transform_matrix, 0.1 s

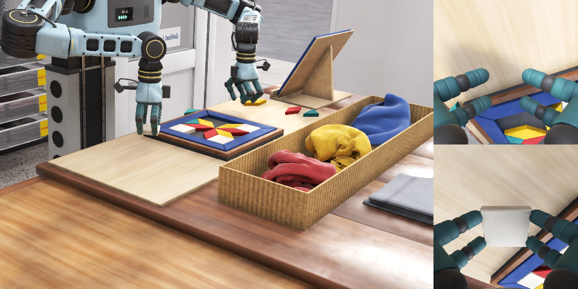R 386 -216 68, 0 -1 -100, -59 81 -1, 49, tips 19 -32 117, 19 33 117, -19 33 117, -19 -32 117. L 399 201 59, 1 0 -100, 93 -36 1, 33, tips 19 24 110, 19 -25 110, -19 -25 109, -19 24 109. Base. Camera 1428 -1368 594, -55 77 -34, 80 60 5
right matrix: -0.807 -0.591 0.002 0.386 -0.591 0.807 -0.011 -0.216 0.005 -0.010 -1.000 0.068; gripper: 0.049; thumb: 0.019 -0.032 0.117; index: 0.019 0.033 0.117; middle: -0.019 0.033 0.117; ring: -0.019 -0.032 0.117
left matrix: 0.365 0.931 0.012 0.399 0.931 -0.365 0.001 0.201 0.005 0.011 -1.000 0.059; gripper: 0.033; thumb: 0.019 0.024 0.110; index: 0.019 -0.025 0.110; middle: -0.019 -0.025 0.109; ring: -0.019 0.024 0.109
base: 0.000 0.000 0.000

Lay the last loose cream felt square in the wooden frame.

right matrix: -0.606 -0.795 -0.001 0.379 -0.795 0.606 0.001 -0.125 0.000 0.001 -1.000 0.069; gripper: 0.034; thumb: 0.019 -0.026 0.115; index: 0.019 0.022 0.114; middle: -0.019 0.022 0.114; ring: -0.019 -0.022 0.114
left matrix: 0.351 0.936 0.000 0.378 0.936 -0.351 0.008 0.254 0.007 -0.003 -1.000 0.057; index: 0.019 -0.024 0.109; middle: -0.019 -0.024 0.109; ring: -0.019 0.023 0.109
